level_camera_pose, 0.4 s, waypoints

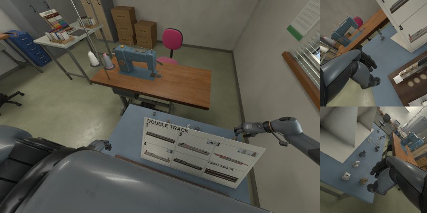R 532 677 259, 0 100 0, -93 0 37, 29, tips 17 24 124, 26 70 125, 6 70 124, -13 40 67. L -297 617 135, 0 100 -1, -30 0 -96, 29, tips 17 -24 124, 26 -70 125, 6 -70 125, -13 -40 67. Base. Camera 745, 0 81 59, 100 0 0
R633669315500600500407500537029t500500500i500500500m500500500r500500500 L426654284500600499470500404029t500500500i500500500m500500500r500500500 B500500500

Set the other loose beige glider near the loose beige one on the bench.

R630678313500600500407500537029 Lt500501500r500500499
